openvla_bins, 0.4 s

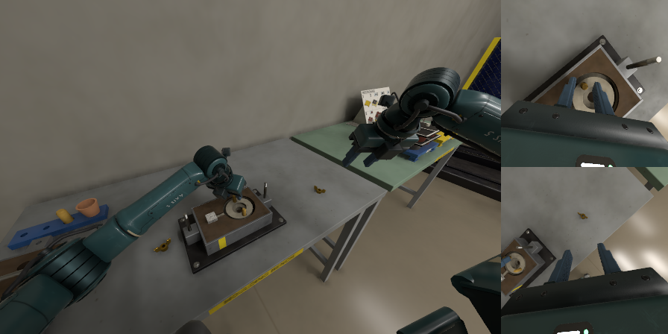R 290 -14 453, 0 51 86, 100 1 0, 48. L -57 94 567, 18 51 84, 93 19 -31, 32. Base. Camera 478, 0 -84 -55

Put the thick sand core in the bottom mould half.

128 128 128 128 128 128 111 80 109 112 128 100 110 94 128 128 128
